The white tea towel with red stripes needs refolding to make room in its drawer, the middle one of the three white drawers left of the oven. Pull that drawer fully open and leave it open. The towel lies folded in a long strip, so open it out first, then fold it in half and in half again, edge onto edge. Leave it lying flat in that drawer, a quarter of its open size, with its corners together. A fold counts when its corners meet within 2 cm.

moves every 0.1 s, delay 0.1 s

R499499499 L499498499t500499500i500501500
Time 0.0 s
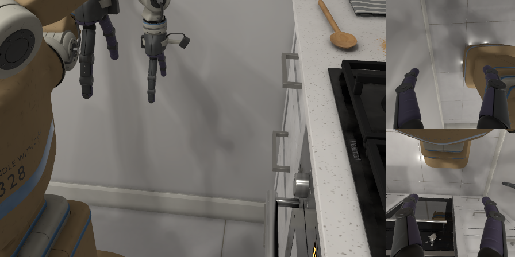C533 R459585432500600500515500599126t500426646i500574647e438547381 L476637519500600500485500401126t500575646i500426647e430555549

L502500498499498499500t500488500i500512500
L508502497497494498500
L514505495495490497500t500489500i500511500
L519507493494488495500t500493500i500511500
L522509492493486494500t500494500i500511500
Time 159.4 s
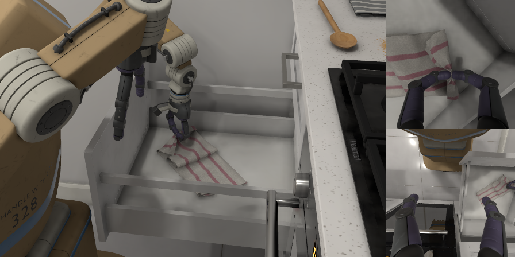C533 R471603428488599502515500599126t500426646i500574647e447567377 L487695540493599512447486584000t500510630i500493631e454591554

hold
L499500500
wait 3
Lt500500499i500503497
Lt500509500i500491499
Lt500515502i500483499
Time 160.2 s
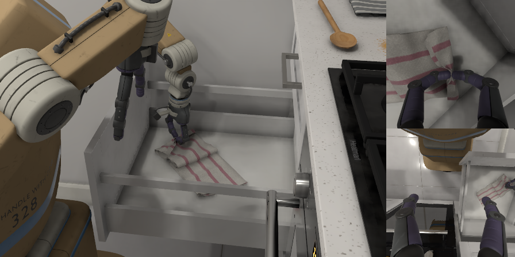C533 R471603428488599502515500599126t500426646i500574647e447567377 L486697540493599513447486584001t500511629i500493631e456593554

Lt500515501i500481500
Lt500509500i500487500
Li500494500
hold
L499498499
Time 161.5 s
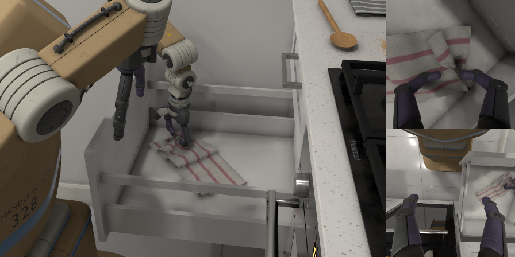C533 R471603428488599502515500599126t500426646i500574647e448567377 L486697540493599513447486584033t500525630i500475630e456593554

L500482498
L500478496
L503478487499500500500
L505481476498500499500
L507489466497500498500
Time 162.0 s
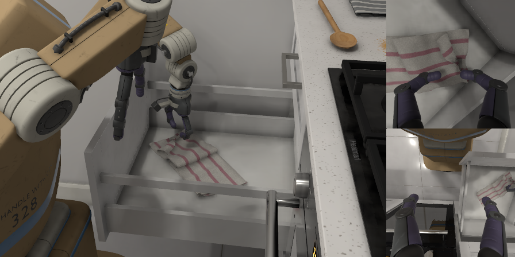C533 R471603428488599502515500599126t500426646i500574647e448567377 L487688536494599511447487584033t500525630i500475630e454588552

L509495459496500498500
L510498456495500498500
L509499456495501497500
L509499455495501497500
L510498455495500497500
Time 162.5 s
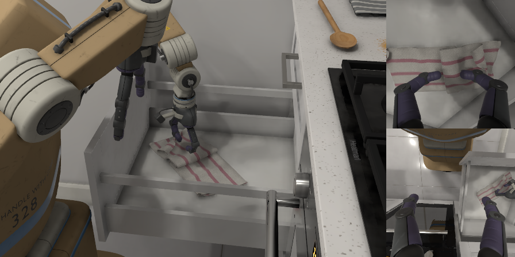C533 R471603428488599502515500599126t500426646i500574647e447567377 L493686514498600505447495585033t500525630i500475630e463583543

L510499455495500497500e521502480
L510499457495501497500e521509482
L511501459496501498500e522513484
L511503462496500498500e522517485
L511507469e521520486
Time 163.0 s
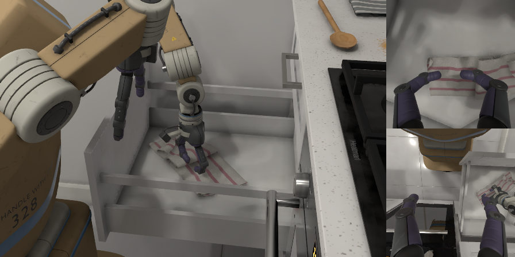C533 R471603428488599502515500599126t500426646i500574647e447567377 L499687491502600498448503585033t500525630i500475630e474585532

L512511475e521524487
L510514483e517523490
L506515489e513522493
L503513494
L500508498
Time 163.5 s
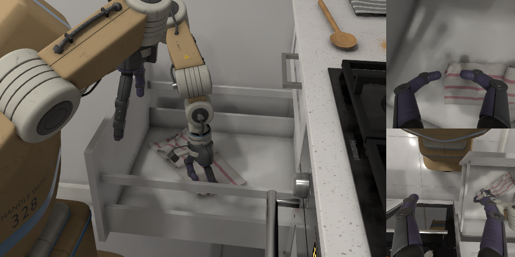C533 R471603428488599502515500599126t500426646i500574647e447567377 L504694480502600496448504585033t500525630i500475630e484596526

L499503500
hold
hold
L499502499
L500506499
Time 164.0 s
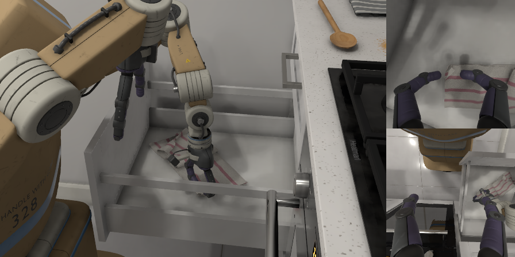C533 R471603428488599502515500599126t500426646i500574647e447567377 L504696480503600496448505585033t500525630i500475630e484598525

L500508500
L499507500
L499505499
L501503497
L503500495
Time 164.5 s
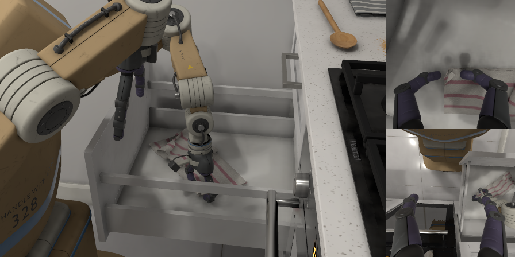C533 R471603428488599502515500599126t500426646i500574647e447567377 L504701480503600496448505585033t500525630i500475630e486600525

L504499492
L504499490
L505499490t500501501e505506491
L505499490e505514495
L505499490e505518497
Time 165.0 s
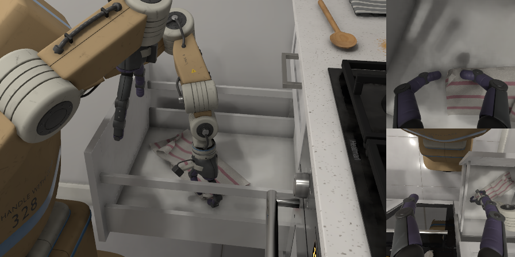C533 R471603428488599502515500599126t500426646i500574647e447567377 L507701475503600496448505585033t500525630i500475630e488601521

L504499491e504515497
L503499493e504514497
L502499496e502510499
hold
hold
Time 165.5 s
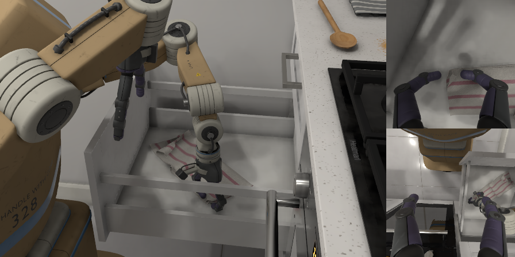C533 R471603428488599502515500599126t500426646i500574647e447567377 L509701472503600496448505585034t500526630i500475630e490608520

hold
L499496499497500500500
L499494499494500501500
L501495499493500502500
L503496499493501502500t500499500
L503498499495500502500
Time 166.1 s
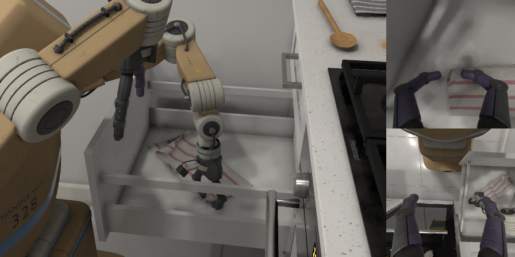C533 R471603428488599502515500599126t500426646i500574647e447567377 L509700472501599489448510585034t500526630i500475630e488608524

L503498499496500501500
hold
hold
hold
L500499499
L500500498
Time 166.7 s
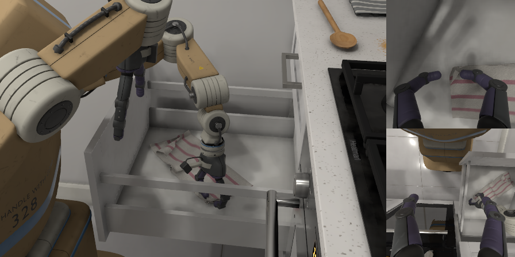C533 R471603428488599502515500599126t500426646i500574647e447567377 L510699471499599483448514584033t500525630i500475630e487609526

L501500495
L502499493
L503498492
L503498491
L502498491
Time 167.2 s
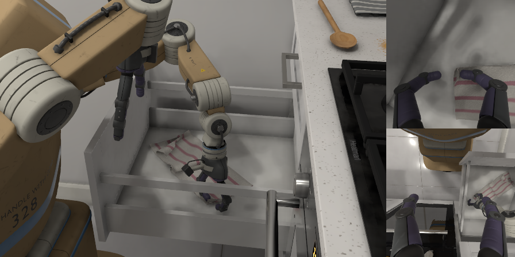C533 R471603428488599502515500599126t500426646i500574647e447567377 L512700469499599483448514584033t500525630i500475630e488609524

L502498492
L502499494
L501499495
hold
hold
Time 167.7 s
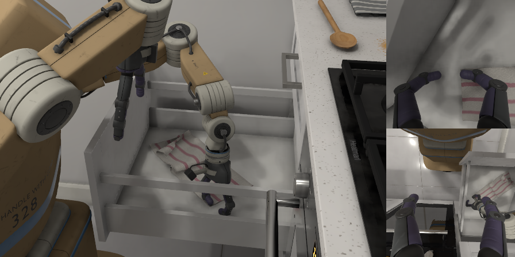C533 R471603428488599502515500599126t500426646i500574647e447567377 L513700465499599483448514584033t500525630i500475630e490609520

hold
L499499500
L499500500
L499501500
hold
Lt500501500
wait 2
L499494500
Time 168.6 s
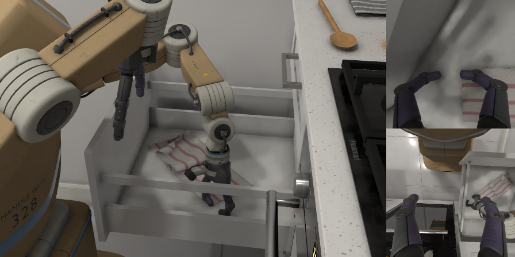C533 R471603428488599502515500599126t500426646i500574647e447567377 L513700465499599483448514584033t500525629i500475630e490609520

L499488501
L498481502500500501500
L496477506
L490479519502500503500e492492513
L484484532503500505500e488490519
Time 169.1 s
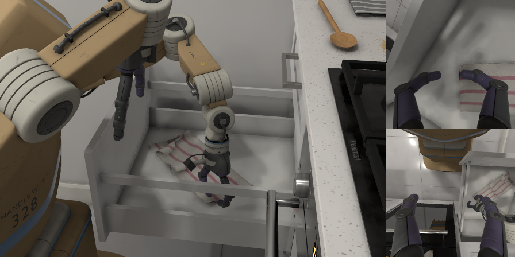C533 R471603428488599502515500599126t500426646i500574647e447567377 L512693467498599484448513584034t500526630i500475630e488605522

L480489541504499506500e485488523
L478491546505499507500e484491524
L477494547506500508500e484489522
L477495547506500508500e484489518
L477494547505499508500e483488515
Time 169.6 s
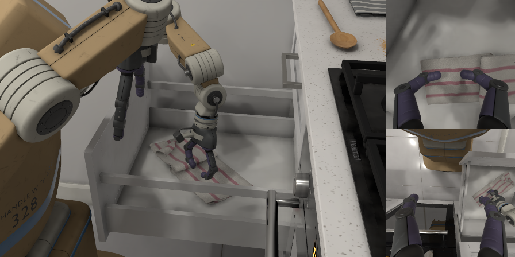C533 R471603428488599502515500599126t500426646i500574647e447567377 L501688491486599491446500584034t500526630i500475630e479599535

L477494547505499508500e482483513
L477494547506500508500e484484509
L477494547506500508500e485486508
L478497545505500507500e487489507
L479501541505499506500e490491504
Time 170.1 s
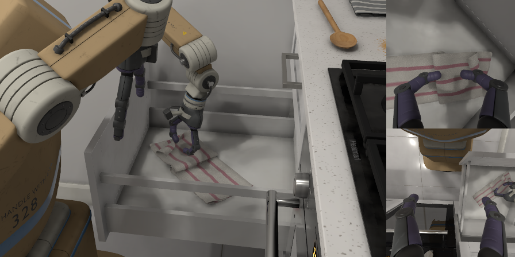C533 R471603428488599502515500599126t500426646i500574647e447567377 L488686517473596499446486583034t500526630i500475630e469592544

L482508532e494499504
L486514523502500502500e496506507
L490513514e499509506
L493509509
L496503504
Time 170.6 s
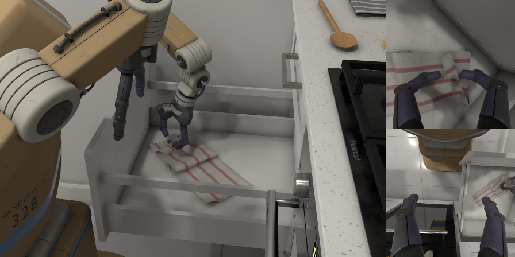C533 R471603428488599502515500599126t500426646i500574647e447567377 L481692530468595502447480582034t500526630i500475630e464592548

hold
hold
L501502501
L502505502
L503508503
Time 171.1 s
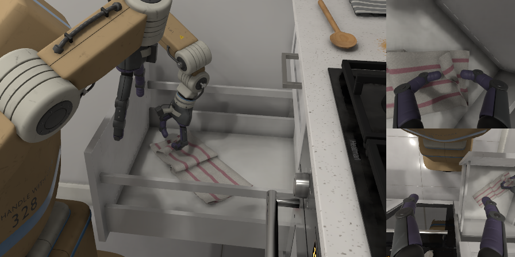C533 R471603428488599502515500599126t500426646i500574647e447567377 L481694531468595502447480582034t500526630i500475630e464593549

L504509504
L502508505
L498506505
L493503507
L490501507
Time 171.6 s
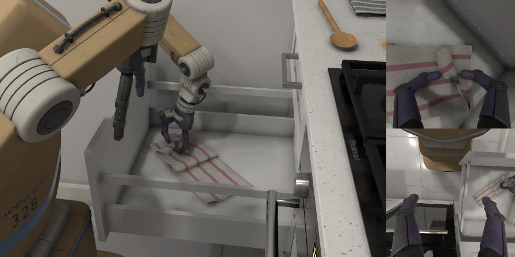C533 R471603428488599502515500599126t500426646i500574647e447567377 L481699534468595502447480582034t500526630i500475630e466596548

L489499507
L488498508
L488498508
L488498508
L488498508
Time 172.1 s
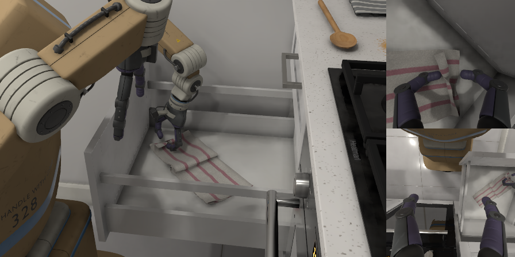C533 R471603428488599502515500599126t500426646i500574647e447567377 L475699539468595502447480582034t500526630i500475630e460597553

L488498507
L491498505
L494498504
L496498502e501498499
Le504498497
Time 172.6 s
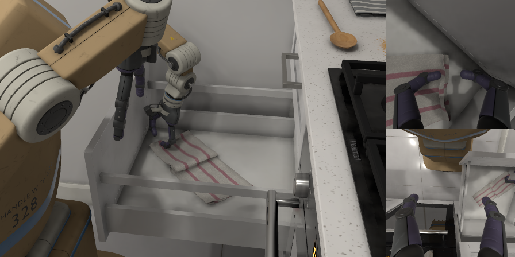C533 R471603428488599502515500599126t500426646i500574647e448567377 L471699542468595502447480582034t500526630i500475630e455599557

hold
hold
L501497500498500497500
L504497500496501495500
L507496500494502493500e486501507
